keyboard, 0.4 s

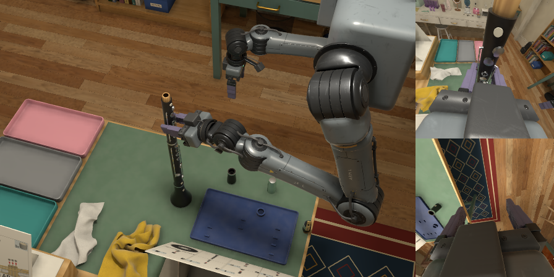R 53 1383 1231, 0 100 0, 31 0 95, 94. L -146 1150 884, -80 36 49, 52 0 85, 36. Base. Camera 1592, -3 81 58, 100 4 0

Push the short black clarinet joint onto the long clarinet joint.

L> r5 z17
